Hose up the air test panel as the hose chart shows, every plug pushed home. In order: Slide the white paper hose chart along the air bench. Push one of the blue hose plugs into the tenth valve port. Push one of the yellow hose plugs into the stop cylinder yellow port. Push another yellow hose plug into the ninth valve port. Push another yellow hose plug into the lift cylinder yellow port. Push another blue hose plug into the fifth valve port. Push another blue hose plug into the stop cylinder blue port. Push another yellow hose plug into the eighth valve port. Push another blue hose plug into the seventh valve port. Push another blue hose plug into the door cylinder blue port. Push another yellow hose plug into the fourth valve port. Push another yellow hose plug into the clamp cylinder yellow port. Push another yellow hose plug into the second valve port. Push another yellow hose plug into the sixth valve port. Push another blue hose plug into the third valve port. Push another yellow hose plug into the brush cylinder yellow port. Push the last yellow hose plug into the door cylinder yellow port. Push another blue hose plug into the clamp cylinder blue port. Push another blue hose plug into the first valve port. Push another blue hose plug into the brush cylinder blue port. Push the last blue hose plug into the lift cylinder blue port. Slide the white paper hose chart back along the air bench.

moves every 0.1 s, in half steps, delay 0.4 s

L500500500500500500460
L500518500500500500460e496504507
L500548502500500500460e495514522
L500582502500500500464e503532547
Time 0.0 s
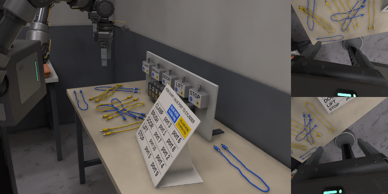C522 R459576535500600500500500400110e410503484 L433565636500600500500500400110e370502642

L502610501
L504626499
L502630500
L500618498
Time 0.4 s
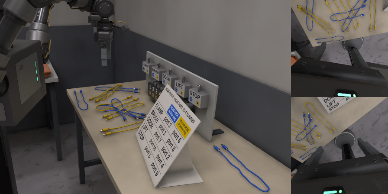C522 R459576534500600500500500400110e411503484 L433572636500600500500500400074e369503644

L500598498
L498576499
L496554501
L498534500
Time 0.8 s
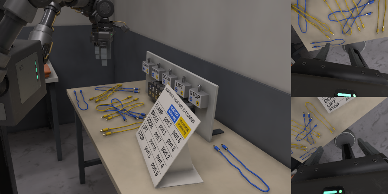C522 R459576535500600500500500400110e411503484 L434602636500600500500500400060e377518661

L500512500
hold
hold
hold
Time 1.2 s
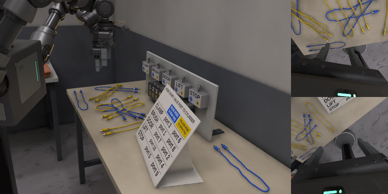C522 R459576535500600500500500400110e411503484 L433615637500600500500500400060e381524665

hold
B501500500
B508500500
B521500500
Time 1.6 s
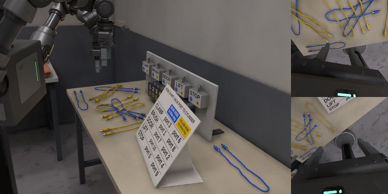C522 R459576535500600500500500400110e411503484 L433615636500600500500500400060e382525665

B534500500
B546500500
B554500500
B559500500
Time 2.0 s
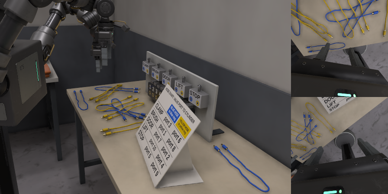C522 R460575535500600500500500400110e412503484 L435615636500600500500500400060e383525665

B560500501
B558500501
B551500500
B543500500
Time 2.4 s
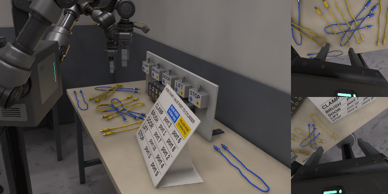C522 R483576535500600500500500400110e431503484 L457616636500600500500500400060e402525665

B532500500
B519500500
hold
hold
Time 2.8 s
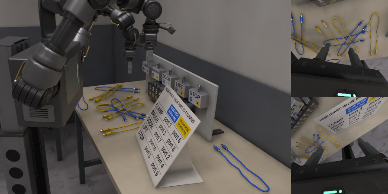C522 R508576535500600500500500400110e456503484 L482616636500600500500500400060e427525665

hold
hold
hold
hold
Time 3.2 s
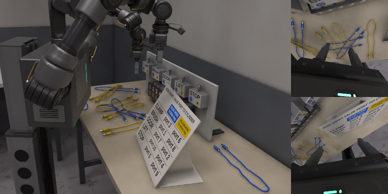C522 R514576535500600500500500400110e465503484 L488616636500600500500500400060e436525665

hold
hold
hold
L502502500498500499500
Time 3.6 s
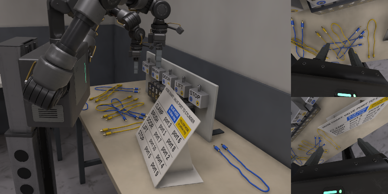C522 R514576535500600500500500400110e465503483 L488616636500600500500500400060e436525665

L502508500491500498500e488512511
L501512498484502496500e478520520
L503516495480502493500e470530528
L504522491474502488500e464544536
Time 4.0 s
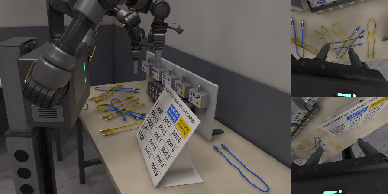C522 R513575535500600500500500400110e465503483 L487615636500600500500500400060e436525665

L509526485468506485500e459556541
L515528478463508482500e458570545
L521530470459508477500e459580543
L529532460456510474500e465594544
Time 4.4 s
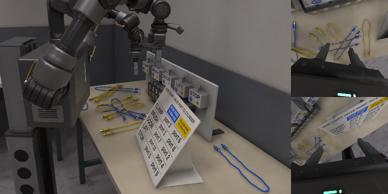C522 R513576535500600500500500400110e465504483 L488619636504599487499487401060e432529669

L535530448454512470500e479608538
L539524435453514466500e487614532
L545518425454516464500e504618524
L549512416455518462500e518622516
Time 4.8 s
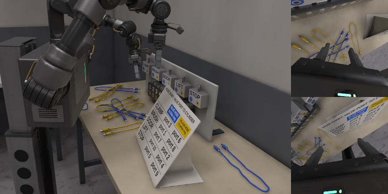C522 R513576535500600500500500400110e465503483 L492625630517589459489460409060e423544679

L549504407457518461500
L548496402460516463500
L543492401464516464500e555592490
L539486400469516465500e567580481
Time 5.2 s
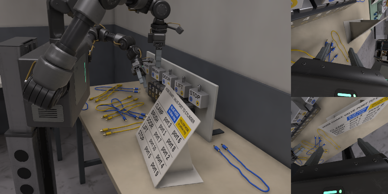C522 R513575535500600500500500400110e465503483 L501630615530563428466437430060e420568686

L534480403473516465500e567562479
L523482408476514469500e566552475
L517480418479512474500e562540474
L511480429484510477500e555534474
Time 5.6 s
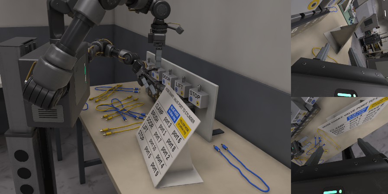C522 R513576535500600500500500400110e465504484 L511629594532531410440434456060e430592686

L506484443489508480500e546522478
L504488456490506486500e537514483
L503490470494504491500e526508487
L501496485e513504493
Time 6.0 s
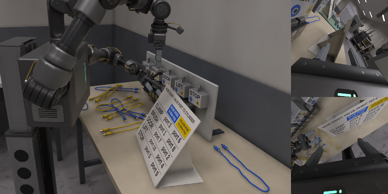C522 R514576535500600500500500400110e465503483 L516625575526508404422443474060e445604680

hold
L500500498
hold
hold
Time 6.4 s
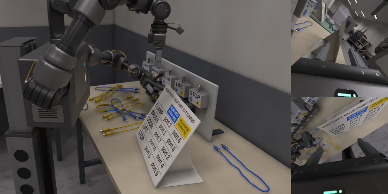C522 R514576535500600500500500400110e465504484 L517623566522500402416449481060e453608676

L505498470500502500476
L512498439
L519500427
L520500429500498500466
L512500450
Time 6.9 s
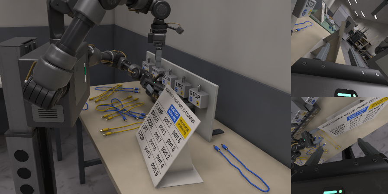C522 R513576535500600500500500400110e465504484 L517623566522500403416449481060e454608676

L504500474
L500500492
hold
hold
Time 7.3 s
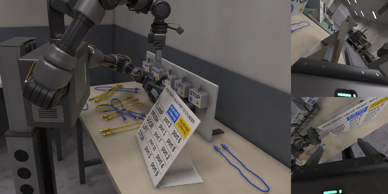C522 R514576535500600500500500400110e465504484 L521623551522500402416449481027e464614668

L500500500500500500478
hold
hold
hold
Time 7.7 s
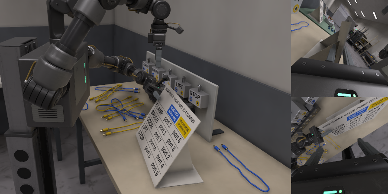C522 R513576535500600500500500400110e465504484 L521623548522500402416450481022e467616666

hold
hold
L501476489
L502452481e520476497
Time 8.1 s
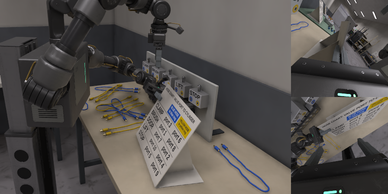C522 R513576535500600500500500400110e465504484 L521622548522500402416450481003e467616666

L501458485e514482499
L497482495
hold
hold
L496472460494496499500
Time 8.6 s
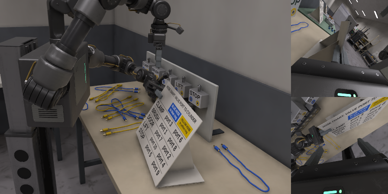C522 R514576535500600500500500400110e465504484 L521618546522502403416450480003e469613666

L493448415494494499500
L485450390496494499500
L482468387496494499500
L480482385494494499500e569528405
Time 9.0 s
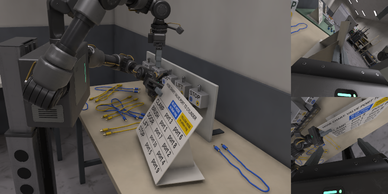C522 R513576535500600500500500400110e465504484 L521616546522502402416450480003e469612666

L480492385494494501500e565528395
L479498384496496501500e556536383
L480498379498496500500e545544374
L482500379498494500500
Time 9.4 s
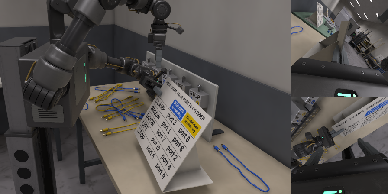C522 R514576534500600500500500400110e465504484 L519608525529501404417450475003e483616652

L480502379496494501500
L479510382496494501500
L479518390496494501500e492544376
L482528412496496501500e483540405
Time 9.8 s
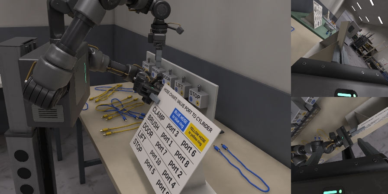C522 R514576535500600500500500400110e465503484 L515607496535501406419450469003e497625620

L487538437498498500500e474540436
L491540463e474536463
L495538481e477530481
L498532492496500499500e482524494
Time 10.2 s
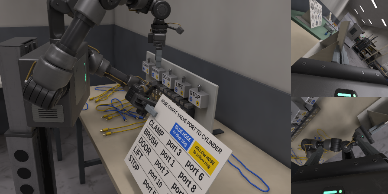C522 R514576535500600500500500400110e465503484 L512610474540500409421450465003e497633598

L499524496e485520498
L500516498e489514499
L498510500e492510500
L498506500500500502500e496504501
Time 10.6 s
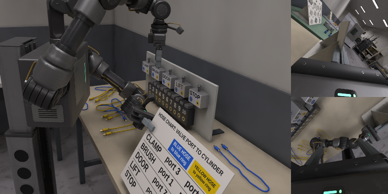C522 R514576535500600500500500400110e465504483 L510618464541500409421450464003e493640589

L500504500502500501500
hold
hold
L500500500498500500500
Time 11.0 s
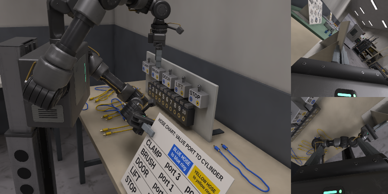C522 R513576535500600500500500400110e465504484 L510622464542498409421450465003e490643589

hold
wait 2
L500500500500500500527
hold
hold
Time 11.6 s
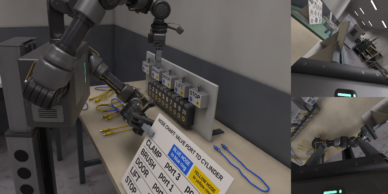C522 R513576535500600500500500400110e465504483 L510622464542498409421450465003e490643589

hold
L499500502
L489500523502500501500
L476502553504500501500
L470502569
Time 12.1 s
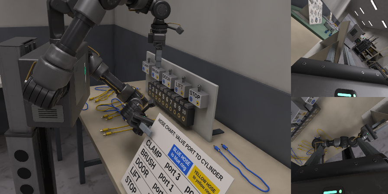C522 R513576535500600500500500400110e465504483 L510622464542498409421450465030e490643589

L470502571e485510565
L479500547
L491500515
hold
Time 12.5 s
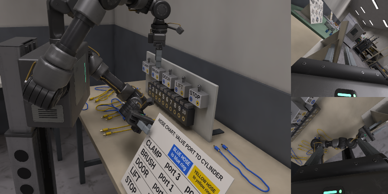C522 R514576534500600500500500400110e465504483 L508623470542500409422450464030e489644594

hold
L500490518502502501500
L499480537507506504500
L498472550512508505500
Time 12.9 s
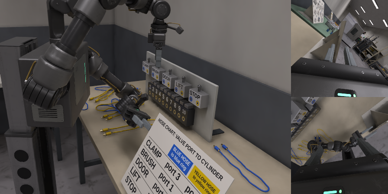C522 R513576535500600500500500400110e465503483 L503623480542500409422450464030e487646603

L499468556514508505500
L500464560517510502500e555372571
L501462562520510499500e551348572
L501458570524510496500
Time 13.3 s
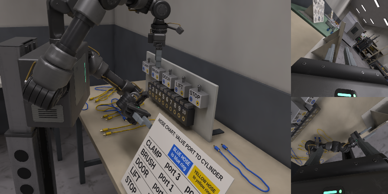C522 R513576535500600500500500400110e465503483 L503621484540503408422450464030e490641608

L498452577528512495500
L496450583536514495500
L496448592542514494500
L497448596544512493500
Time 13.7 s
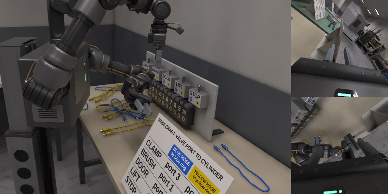C522 R514576535500600500500500400110e465504483 L503613496534515407420453463030e501616623

L497450596546510493500
L499448595548510494500
L500450591548508494500e429382528
L500446593552506493500
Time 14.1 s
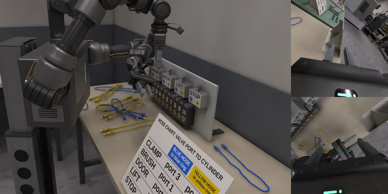C522 R514576535500600500500500400110e465503483 L503603515527536411414466461030e500577639

L501444597552504493500
L503450586543502500500
L503462569534502504500
L503472553524502506500
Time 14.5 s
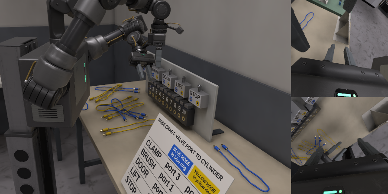C522 R513576535500600500500500400110e465504483 L502592536524562426410485458030e485549649

L501480537516500506500
L500490516509500504500
L499496504
hold
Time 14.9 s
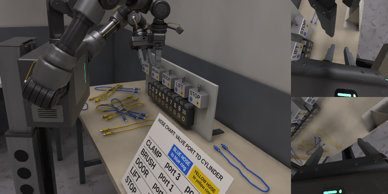C522 R513575535500600500500500400110e465504484 L503581554524582448409500458030e473534651

L500500500
B501500501
B505500510
B512500527
